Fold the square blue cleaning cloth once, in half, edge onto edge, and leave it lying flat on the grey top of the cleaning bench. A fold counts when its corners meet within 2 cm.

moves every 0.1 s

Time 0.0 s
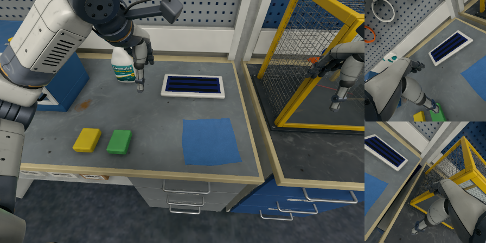C551 R584561330501600501504499600096t515488623i521606624m504606625r487607622l472604602e611555259 L478562345498600499490498400096t515512623i521394624m504394625r487393622l472396602e422551302

Rt500501500i500499500m500499500r500499500l500499500 Lt500499500i500501500m500501500r500501500l500501500
R498501500t500511501i500488501m500488500r500488500l500491505 L501501499t500489501i500512501m500512500r500512500l500509505
R496503499500499500500t500512501i500486501l500492504 L504503497500501500500t500488501i500514501r500512500l500508504e498498499
R492507498500497500500t500514501i500487500m500488500r500489500 L508507494500502500500t500486501i500513500m500512500r500512500e497496499
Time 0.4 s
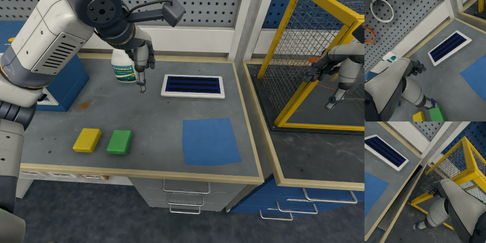C551 R583562330501600501503499600080t515499624i521593625m504595625r487596622l472596607e611555259 L479563344498600499489498401080t515501624i521407625m504405625r487404622l472404607e422551302

R487510497500496500500t500513500i500488500m500488500r500488500l501489503e500504497 L511511490500502500500t500487500i500512500m500512500r500512500l501511503e497496499
R482514496500495500500t500512500i500488500m500488500r500488500l500487502 L515515487500503500500t500488500i500512500m500512500r500512500l500513502e498496499
R479517495500494500500t500512500i500488500m500488500r500489500l500488501e501503493 L519518486500504500500t500488500i500512500m500512500r500512500l500512501e497493499
R477523494500492500500t500511500i500489500m500488500r500488500l500493499 L520523483500505500500t500489500i500511500m500512500r500512500l500507499
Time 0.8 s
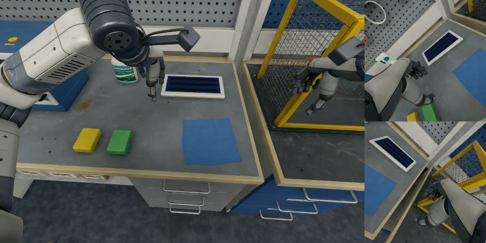C551 R575568328501600501495499600050t515514625i521578625m504580625r488581622l473580610e611558258 L486570338498600499484499401051t515486625i521422625m504420625r488419622l473420610e421549302

R475524494500491500500t500509500i500495500m500495500r500494500 L522525481500506499500t500491500i500505500m500505500r500505500e504506502
R473528494500491501500t500502500i500496500m500495500r500495500l500497500e500510497 L523529481499506500500t500498500i500504500m500505500r500505500l500503500
R473529494500491501500t500502500m500497500r500497500l500496500 L523529482500506500500t500497500m500503500r500503500l500504500
R473531493500490500500t500503500i500497500m500498500r500497500 L523532482500507500500t500497500i500503500m500502500
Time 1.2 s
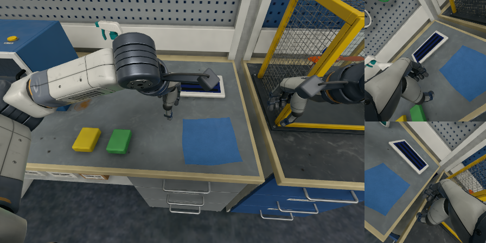C551 R564578326501600501483499598039t515519625i521573625m504574625r488575622l473577609e611560256 L495580331498600499476498403039t515481625i521427625m504426625r488425622l473423609e424552303

R473535494500489500500t501512498i500493499m500496499 L521535483500507500500t501488498i500507499m500504499
R476537495500489500500t500504500i500498500m500498500 L519536484500507500500t500499500i500499500m500501500
R479537495500489500500t500498500i500502500m500499500 L517536485500507499500i500498500
R482536496500490501500 L515535488500507499500
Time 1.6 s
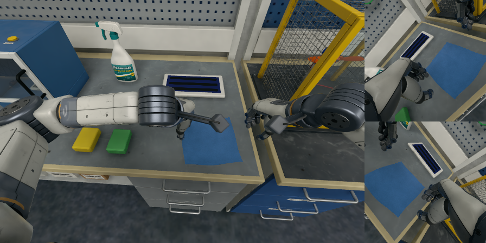C551 R553595323501600501465499594033t515524624i521571625m504572625r488573622l473575609e610566254 L504597323498600499465499406034t515477624i521428625m504428625r488427622l473425609e428561303

R485535497500491501500i500503500m500501500 L513533491500507500500t500503500i500499500
R488534497500492500500 L511532492500506500500
R490530497500492500500 L508530492500505500500
R492526497500493500500 L506527494500504500500
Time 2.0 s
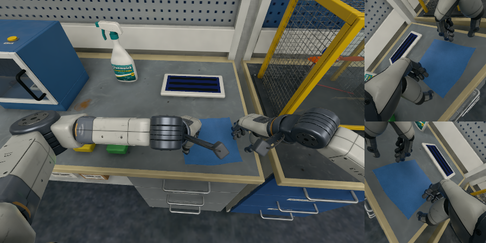C551 R547609322500600501454499589036t515522624i521573625m504573625r488573622l473575609e608571253 L509611319498600499457498410037t515479624i521428625m504428625r488427622l473425609e430569302

R494521498500495500500 L505521496500503500500
R496516499500496500500 L504516497500503500500
R498511499 L502511498
R499506499500499500500 L501506499
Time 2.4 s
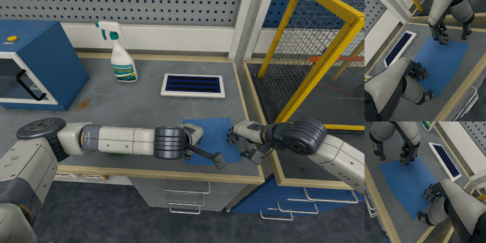C551 R546616321500600501449500586036t515522624i521573625m504573625r488573622l473575609e607574252 L510617318497600500454498411037t515479624i521428625m504428625r488427622l473425609e430573300

hold
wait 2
R500501501 L500501501
R500503501 L500504501
R500504501 L500506501
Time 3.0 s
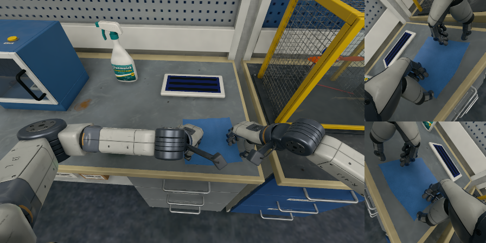C551 R546617321500600501449499586036t515522624i521573625m504573625r488573622l473575609e607574252 L510618318497600499454498411037t515479624i521428625m504428625r488427622l473425609e430574300

R500505501 L499505502
R500505501 L499505502
R500505500 L500506501
R501505500 L500506501
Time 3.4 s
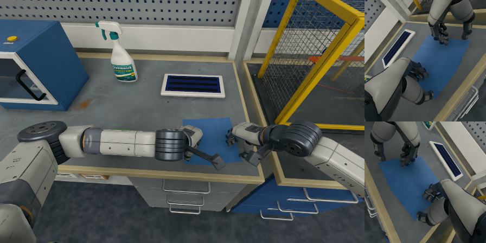C551 R546619322500600501449500586036t515522624i521573625m504573625r488573622l473575609e607575252 L510620319497600500454498411037t515479624i521428625m504428625r488427622l473425609e430575299

R501505501 L501505501
R500505501 L500505501
R500504501 L500505501
R500504500 L500505501
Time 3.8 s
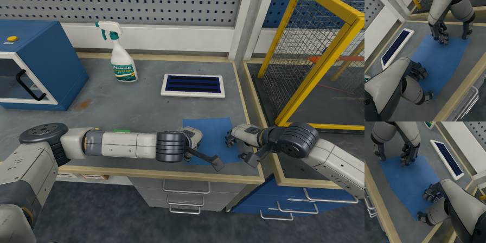C551 R546621322500600501449500586036t515522624i521573625m504573625r488573622l473575609e606576252 L510623320498600500454498411037t515479624i521428625m504428625r488427622l473425609e430575299

R500503500 L500504501
R500503500 L501504500
R500503499 L500504500
R500503499 L500503500
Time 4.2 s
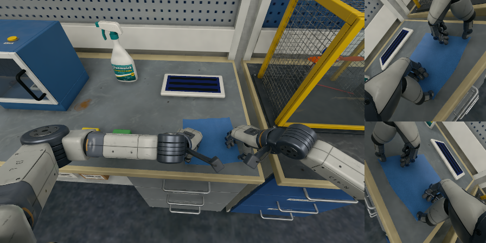C551 R546622322500600501449500586036t515522624i521573625m504573625r488573622l473575609e606576251 L510624320498600500454498411037t515479624i521428625m504428625r488427622l473425609e430576298

R500503500 L500503500
R500503500 L500503500
R500503500 L500503500
R501503500e498503496 L500504500
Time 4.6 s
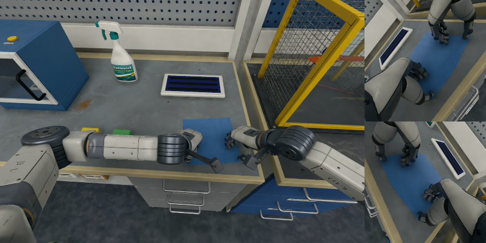C551 R546623322500600501449499586036t515522624i521573625m504573625r488573622l473575609e606576251 L510625320498600500454499411037t515479624i521428625m504428625r488427622l473425609e430577298

R501504500 L500505500
R500499500e502498501 L500500500t500499500
hold
Rt500499500
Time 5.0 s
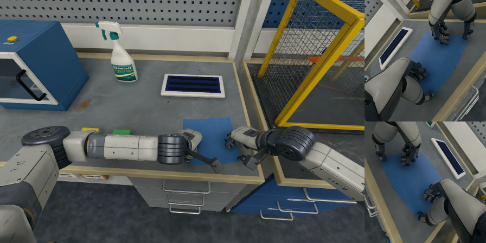C551 R546624322501600501449500586036t515522624i521573625m504573625r488573622l473575609e606577251 L510626320497600499454498411037t515480624i521428625m504428625r488427622l473425609e430577298

Lm500499500
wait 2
R500501500 L500501500
R500502500 L500502500
R500503500
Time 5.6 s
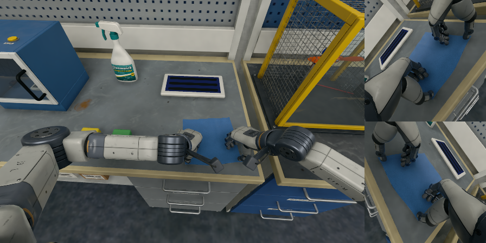C551 R546624322500600501449499586037t515521624i521573625m504573625r488573622l473575609e606577251 L510626320498600500454499411037t515479624i521428625m504427625r488427622l473425609e430577298

R500504500 L500503500t500499500
R500505500
Rt500501500 L500504500
Li500499500
R501504499 Lt500498501
Rt500501501i500501501 L500503500i500499501m500500501
Rt500501501
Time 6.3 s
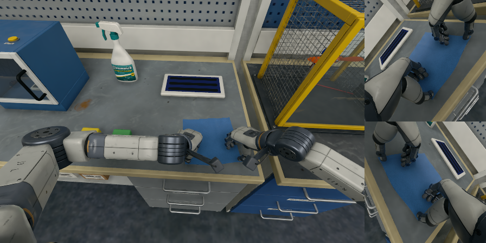C551 R541626317500600501449499586037t515521624i521572625m504572625r488573622l473575609e602579247 L506627315498600499454498411037t514479625i521427625m504427625r488427622l473425609e426579293

R500504500500500500500m500501501
Lt501499500
Rm500499500 Lt501499499i500500499m500500499
Rt500508499i500495499m500498499r500493500l500493500 Lt501492498i500504499m500502499r500508500l500508500
R500504500t501521495i500489497m500494498 Lt501484497i500509499m500505499
R500503500t503532489i500483495m500492497r500494500 L500503501t503473492i500514497m500507498
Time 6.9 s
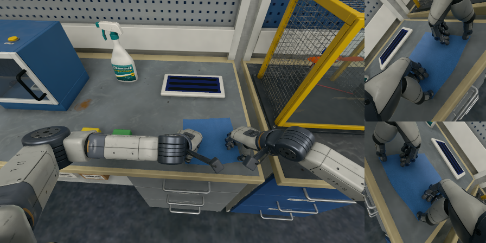C551 R541626317501600501449500586031t515523625i521567625m504570625r488568622l473570609e602579247 L506628315498600500454499411030t515475624i521430625m504429625r488433622l473431609e426579293

Rt503534488i499485496m500492498r500497500l500498500 Lt504465486i499519494m500509497
Rt502515494i499492498r500496500l500497500 L500503499t502479491i499515495m500507498r500502500l500502500
R499501500t500498502i500498500m500498501r500496500l500496500 L500502499t500498500i500504499m500503500r500503500l500502500
Rt499493504i500500501r500496500l500495500 Lt499507505i500501501m500500502r500504500l500503500
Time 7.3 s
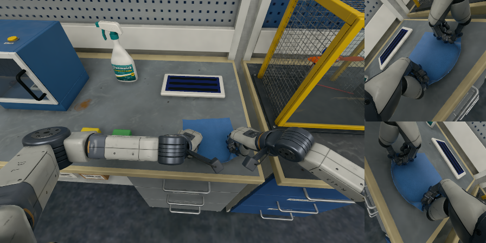C551 R546624322500600501449499586000t517549617i520557622m504563623r488563622l473566609e606577251 L511626320498600500454499411000t517450616i520442622m504438623r488436622l473434609e430577298

Rt499491505r500496500l500496500 Lt499509505i500500501r500504500l500503500
R500502500t499492504i500502502m500501502l500497500 L501502500t499509504i500498501r500503500l500503500
Rt499493503r500497500l500498500 Lt500507503i501498501r500503500l500504500
Rl500498500 L500502500t500506502
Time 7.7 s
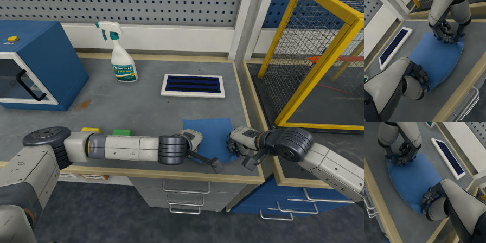C551 R541626318500600502449499586004t516540622i520556624m504561624r488559622l472561609e601579247 L506628316498600500455499411003t516459621i520442623m504439623r488440622l472438609e426579293

Rt500495501m500501501r500498500l500498500 Li501497502
Rt500495501i501503501 Lt499506502m500498501
R500503500t500494502i501504501m500501501r500501500l500501500 L501503500t499507502i500496501r500499500l500498500
Rt499493502i500506501m500502501r500505500l500504500 Lt499508502i500495501m500498501r500496500l500496500
R499503500t499492502r500506500l500506500 L501503501t499509502r500495500l500495500
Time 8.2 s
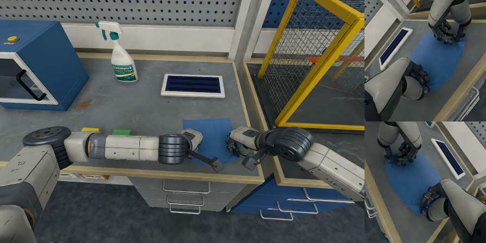C551 R541626318500600502449498586006t516538622i521557624m504561624r488558622l472560609e601579247 L506628316498600500455499411006t516461622i521442624m504438624r488441622l472439609e426579293

Rt499492502i500506501 Lt499509503i500495502
R500504500t500491503i500505502m500503502 Lt499509503i500495502m500498502l500498500
Rt500490503i501505502 Lt499510503i500494502
Rt500489503 Lt499511502
Rt500488502 Lt500511502i501495501m500498501
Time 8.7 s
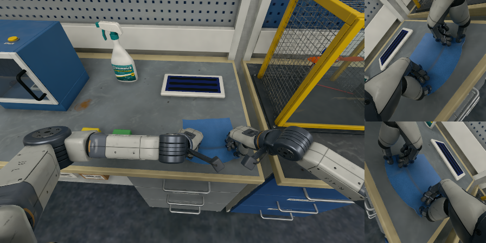C551 R540626318500600502449498586012t515535624i521562625m504562625r488563622l472566609e601579247 L506628316498600500454499411013t515466624i521438625m504438625r488436622l472434609e426579293

Rt500488502i500504501m500503501 Lt500511502i501495501
Rt500496502i500498501m500497501r500496500l500495500 Lt500502502i500501501m500503501r500505500l500505500
Rt501510497i500495498m500497499r500494500l500494500 Lt501489497i500506499m500503499r500506500l500506500
R501504499t503524491i499487495m500493497r500494500l500494500 L500504500t503474489i499515495m500508497r500506500l500506500
Rt504532485i499483493m500490496r500495500l500496500 Lt504466483i499519492m500511495r500505500l500505500
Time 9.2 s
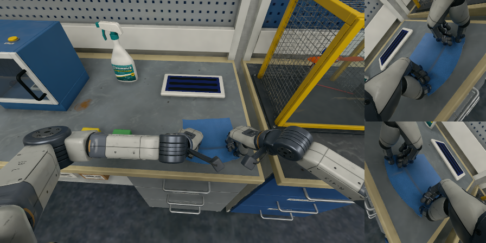C551 R540626318500600502449498586000t516542622i521556623m504560624r488558622l472560609e601579247 L506628316498600500454499411000t516456621i521443624m504441624r488442622l472440609e426579293

Rt503520491i499490497m500493498 Lt502481491i499512495m500507497
R500502499t502513494i500491497 Lt502491497i499509497m500502500
R500503500t502509496i500492497r500499500l500498500 Lt502495498i500508497r500502500l500501500
Rt502505498i500494498m500499500r500498500 L500503500t501498500i500506498m500500501l500502500
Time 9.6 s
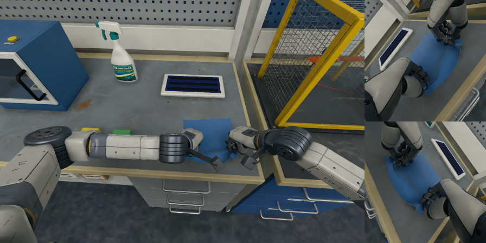C551 R540626318500600502449499586000t515548620i521555624m504555623r488555622l472557609e601580247 L506628316498600500455499411000t515450619i521444624m504446623r488446622l472444609e426579293

Rt501501500i499497499 Lt501502501i500505499r500502500
Rt501499501i499498500m500501501l501499500 Lt501504502i500503500m500499501
Rt501497501i500500501 Lt500505502i500501500m500498501
Rt501497501i500501501m500502501 Lt500505502l501501500
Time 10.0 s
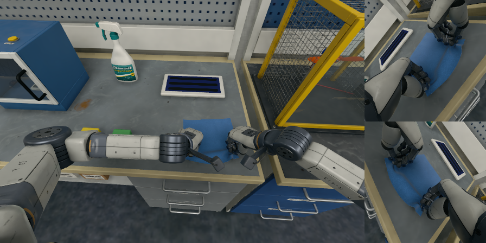C551 R540626318500600502449498586000t515544622i521554624m504555624r488553622l473556609e601580247 L507628316498600500455499411000t515455621i521445624m504445624r488447622l472445609e426579293

Rt501497501l500499500 Lt500505502r500501500
R500504499t501507498i500497499m500499500 Lt501494498i500504499m500501500
Rt503521490i500489495m500495498 Lt503478490i499512496m500505498
R500504500t506534479i499482491m501491496 L500503500t506466479i499519491m501509496
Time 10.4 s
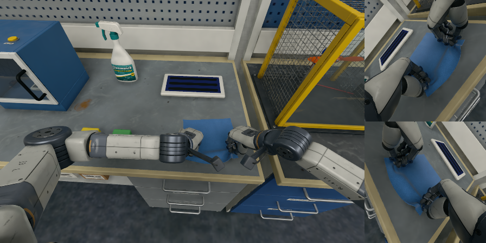C551 R540626318500600502449498586000t514547621i521554624m504554623r488553622l473555609e601580247 L507628317498600500455499411000t515451620i521446624m504447624r488448622l473446609e426579293

Rt506533479i499481491m501491496r500499500 L500504499t506469480i499520490m501509496
Rt507529481i498481491 L500504500i499521490m501509496r500501500l500501500
R499503499r500498500l500499500
Rt508528481i499480490m500492497l500498500 Lr500501500
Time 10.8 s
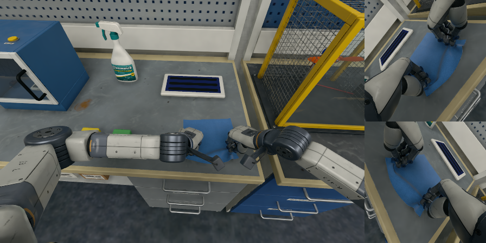C551 R540626318500600502449498586000t513551619i521553624m505552623r488552622l472555609e601580248 L507628317498600500455499411000t515448619i522447624m505449623r488449622l473447609e426579293

Li498521490m500508496r500501500l500501500
L501504498499501500500
Rt507528481r500499500 Ll500501500
R500500500500500500500t502493506i499500502m500499503r500496500l500496500 L500500500500500500500t506472481r500501500
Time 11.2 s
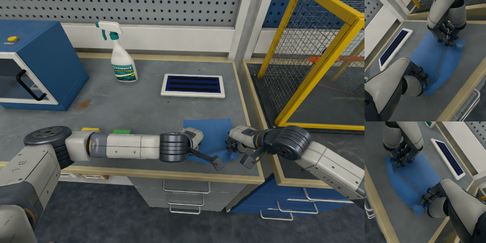C551 R540626319500600502449498586000t513552619i522552624m504552623r488551622l472553609e601580248 L507628317498600500454499411000t514448619i521447624m505449623r488450622l473448609e426579293

hold
Rt502496503i499498501m500497501 L500501501
Rt502500501i500494499m500496500 Lm500508496
hold
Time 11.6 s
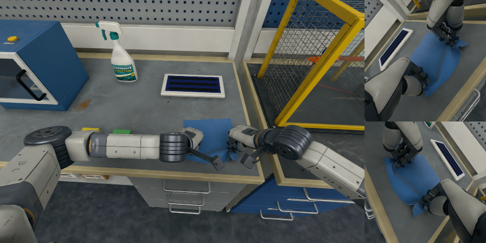C551 R540625319500600503449498586000t513546625i522553626m503549626r488547622l472549609e601580248 L507628317498600500454499411000t514448619i521447624m505450623r488450622l473448609e426579293

Rt503511496i499491497m501494498
Rt505530486i497480492m502490495
R501501499t508543473i496472486m502486492 L500499500
R500498498t508542472i496472485 L500496500
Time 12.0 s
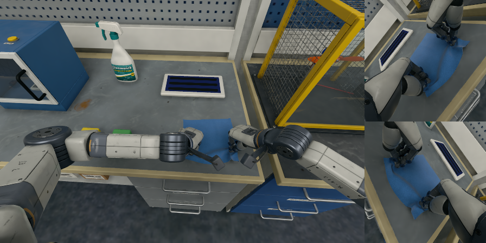C551 R545623323500600502449498586000t513550624i522549625m505549626r488547622l472549609e605578252 L511626322498600500454499411000t514448619i521447625m504450623r488450622l473448609e431577298

R500494499i496474486 L500493501
R501491501t509541473 L500490501i499521489
R500491502 L500491501
R500493502 L500493501
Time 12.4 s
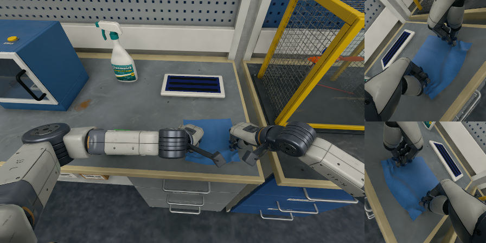C551 R545620323500600502449498586000t513552623i522549625m504548626r488547622l472549609e606577253 L511622322498600500454499411000t514448619i520447625m504450623r488450622l473448609e431576299

R500496501 L500495500i499521489r500499500l500499500
Rt502492501i499501500m500502499r500503500l500504500
hold
Rt502493501 L500500501
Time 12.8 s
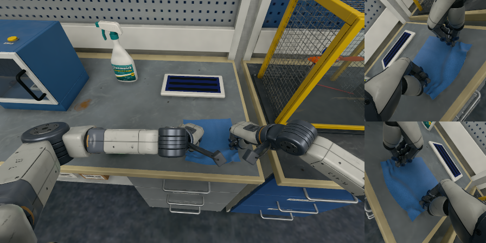C551 R545619324500600502449498586000t513548623i522551626m504549625r488550622l472552609e606576253 L511621322498600500454499411000t514447619i521447624m504450623r488450622l472447609e431575299

Rt505517491i498487494m501495497
Rt507532481i497479489m501491495
Rt508533479i497478488m501490494
Rt507531481i497481490m502490495
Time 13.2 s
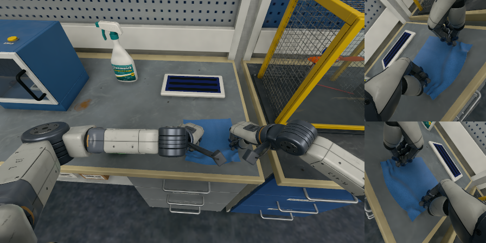C551 R545619324500600502449498586000t513554620i522547624m502549624r488550622l472553609e606576253 L511621322498600500454499411000t514447619i521447624m504450623r488450622l472447609e431575299

Rt506522488i498486493m503493496
Rt506521488i498485493m502492496
Rt505523485i497482491m500490494
Rt505519488i498484492m501491495
Rt505515492i499487494m502493496
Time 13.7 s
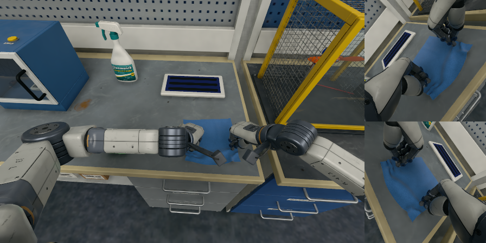C551 R545619324500600502449498586000t513556620i522548625m503550625r488550622l472553609e606576253 L511621322498600500454499411000t514447619i521447624m504450623r488450622l472447609e431575299

Rt505516491i498486494r500501500
R499499500t503506496i498494497m501500498r499506500l499506501 Lt505484490i499512494m500500499r500494500l499494501
Rt502482504i500513502m500513501r500515501l498513501 L499500501t502511502i500492500m500490501r500485501l498488501
R498498500499501500500t502468505i501523501m499524501r500524500l500522500 L498500503499500501500t501534506i500482501m500478503r500474501l500477500
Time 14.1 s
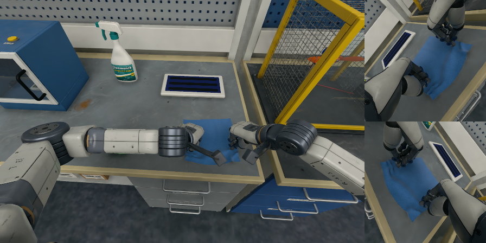C551 R545619324500600502449498586000t513555619i521550625m504552625r487554622l472556610e606576253 L511621322498600500454499411000t514448619i521446625m504448623r488446622l472444610e431575299

R497499500t502461506i500527501m500521501r501518499l501520499 L498500504t500537506i500478501m500474503r500482500
R497501500498501499500t502463506i500525502m500515501l501514499 L499502503499500500500t500527503i500482501m500483501l501488499
R497503500498501499500t500484501i499510500m501508500r500506500l501507499 L498504503498500500500m500492500r500495499l501493499
R498504500t500494500m501506500 L498505503r500496499
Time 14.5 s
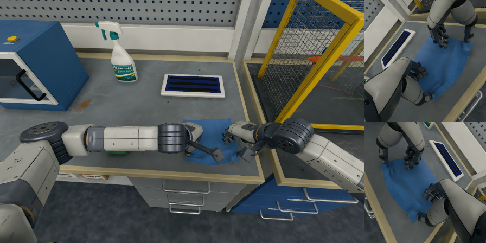C551 R544619324501600500451501587042t515518625i521576626m503574625r488575621l472580609e604578255 L510622324497600498454497411046t515484625i521423626m504423625r487425622l472422610e430575299

R499506500499501500500i500502500 L499505502499500501500
R499506500499502500500 L500505501
R500504500 L501504500
R500502500 L501502500
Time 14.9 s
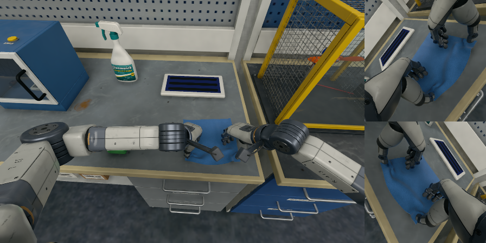C551 R543622324501600498452502588048t515515625i521578626m504578625r487578622l472581609e604579255 L510624324496600497454496411048t515485624i521422626m504422625r487422621l473419609e431575299

hold
hold
hold
R500502500 L500502500
R500504500 L500504500
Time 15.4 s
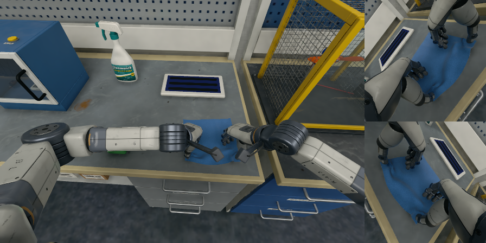C551 R543622324501600498452502588048t515515625i521578626m504578625r487578622l472581609e604579255 L510624324496600497454496411048t515485624i521422626m504422625r487422621l473419609e431576299

R500505500 L500506500
R500505500 L500505500
R500505500 L500504500
L499504500499500500500
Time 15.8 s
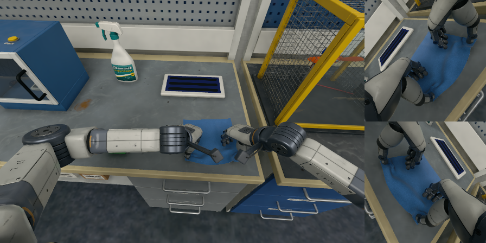C551 R538626319501600499452501588047t515515625i521578626m504578625r487578622l472581609e599582250 L506627320497600498454497411048t515485624i521422625m504422625r487422621l473419609e426578294

R500504499
Ri500501500
L499504499
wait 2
Rt500511500i500489500m500490501r500489500l500489500 Lt500488500i500511500m500510500r500510500l500511500
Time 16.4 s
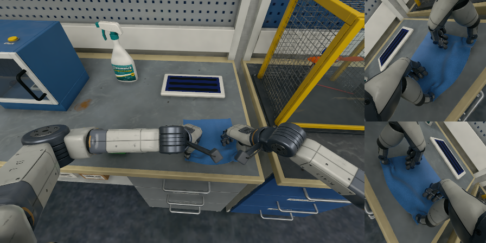C551 R538626319501600500452501588047t515516625i521577625m504577625r487578622l472580609e599582250 L506627320497600498454497411047t515484624i521422625m504422625r487422621l473420609e426578294

R501504499t500504499i500498499m500499500r500494500l500494500 Lt500495500i500502500m500501500r500506500l500506500
Rt500509498i500495499m500498499r500495499l500494500 L499505499499500501500t500491498i500505499m500503499r500506500l500505500
R501505498499500499500t501510498i500495499m500495499r500496499l500496500 Lt501490498i500509498m500503499r500504500l500504500
R501504498
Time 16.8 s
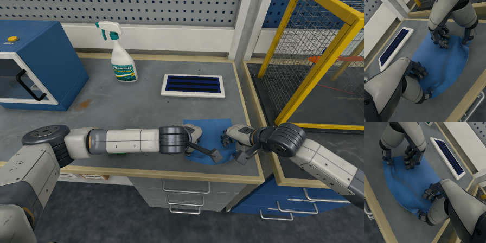C551 R538626320501600501452500588030t516528623i521571625m504575625r487569621l472571609e599582250 L506627320497600498454497411031t516472623i521425625m504428625r487431621l472429609e426578294

Lr500503500
Rt500503500i500497500m500495500l500498500
R502505498i500498500m500494500r500499500 Lt500498499i499508499m500501500r500502500l500501500
Rt500502500i500498500m500493499r500498500l500498500 Ll500502500
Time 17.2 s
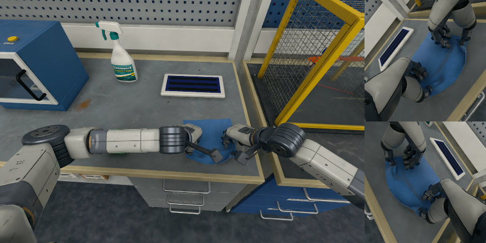C551 R543624324501600501452500588024t516532623i521566625m504574625r487567621l472568609e604580254 L511626325497600498454497411024t516467622i521427625m504430624r487433621l472431609e431577298

Rt500502499i500498499m500493499l500498500 Lm500502500
R502505497t500503499i500498499m500493499r500498500 Lr500501500
R501504498498500500500i500498500l500498500 L499504498499500501500i500507499
R501504499499500500500 L499504499500499500500t500499500
R500504500500500500500 L500504500i500507499
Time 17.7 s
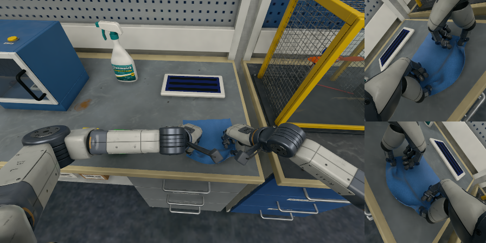C551 R543624325500600501452499588018t516535622i521564624m504571625r488564621l472566609e604580254 L511626325498600499455499411021t516466622i521430625m504432624r487435621l472432609e431577298

R500504500500501501500m500494499r500499501 L500503501500500500500r500501500l500501500
R500504500500501501500t499501500i500499500m500495500l501499500 L500503501501501500500
Rr500498500 Lt499499500m500501500
R501503499t500502500m500496500 Li500504500r500501500l500501500
Rt500503500i500499500r500498500l500499500
